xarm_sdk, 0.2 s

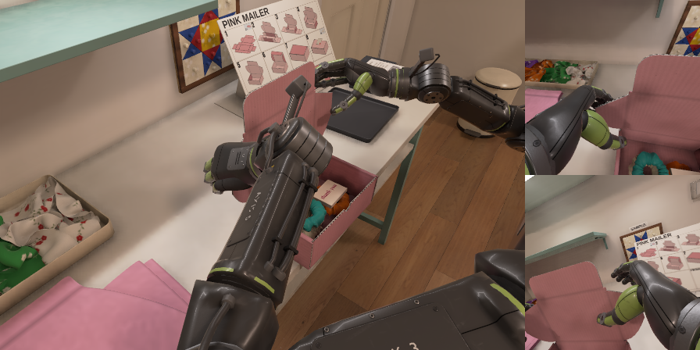R 510 -106 217, 41 82 -40, 89 -26 38, 78, tips 15 1 125, 21 94 125, 4 93 125, -12 93 122, -28 95 107. L 494 153 169, 26 -50 -83, -89 -45 0, 71, tips 15 -5 125, 21 -95 126, 4 -86 125, -13 -85 122, -27 -83 110. Base. Camera 135 528 596, 50 -58 -64, -76 -65 0
right.set_servo_cartesian([509.6, -105.6, 217.1, 136.5, -56.6, 111.8])
right.set_gripper_position(689)
right.move_thumb(15.1, 0.7, 124.7)
right.move_index(21.0, 93.9, 125.4)
right.move_middle(4.1, 93.1, 125.4)
right.move_ring(-12.2, 93.4, 121.6)
right.move_little(-27.6, 95.0, 107.0)
left.set_servo_cartesian([494.5, 153.0, 169.1, -180.0, -34.2, -63.0])
left.set_gripper_position(627)
left.move_thumb(14.9, -5.0, 124.9)
left.move_index(20.9, -95.2, 126.2)
left.move_middle(4.1, -86.4, 125.5)
left.move_ring(-12.8, -85.5, 121.9)
left.move_little(-26.9, -83.1, 110.2)
base.move(0.0, 0.0, 0.0)

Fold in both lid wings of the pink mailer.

right.set_servo_cartesian([511.2, -104.2, 226.3, 120.2, -55.2, 128.6])
right.set_gripper_position(652)
right.move_thumb(15.0, 1.6, 124.1)
right.move_index(21.0, 92.0, 125.3)
right.move_middle(4.0, 90.4, 125.4)
right.move_ring(-12.2, 89.6, 121.6)
right.move_little(-27.6, 91.3, 108.8)
left.set_servo_cartesian([493.1, 158.5, 172.7, -180.1, -34.2, -61.6])
left.set_gripper_position(485)
left.move_thumb(14.9, -14.1, 124.8)
left.move_index(20.9, -86.2, 126.1)
left.move_middle(4.1, -75.2, 125.4)
left.move_ring(-12.8, -74.8, 121.8)
left.move_little(-27.2, -79.1, 109.5)
base.move(0.1, 0.0, 0.0)
